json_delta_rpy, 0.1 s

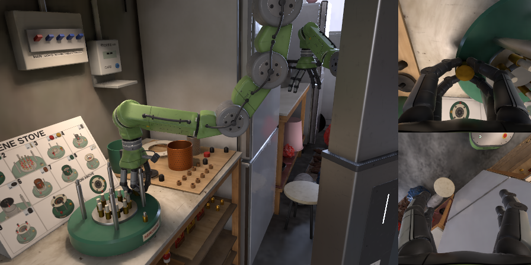R 466 -295 270, 0 0 -100, 0 100 0, 126, tips 18 -74 147, 18 74 147, -18 74 147, -18 -74 147. L 254 587 67, 1 0 -100, -68 73 -1, 7, tips 21 10 144, 18 -13 145, -18 -14 146, -18 15 146. Base. Camera -591 726 542, 87 -37 -33, -41 -91 -4

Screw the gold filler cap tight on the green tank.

{"left": {"position": {"x": 0.5, "y": 0.0, "z": 1.3}, "grip": 0.28, "thumb": {"thumb_x": 0.0, "thumb_y": 3.9, "thumb_z": 0.1}, "index": {"index_x": 0.0, "index_y": -4.3, "index_z": 0.4}, "middle": {"middle_x": 0.0, "middle_y": -3.8, "middle_z": 0.5}, "ring": {"ring_x": 0.0, "ring_y": 3.9, "ring_z": 0.5}}}
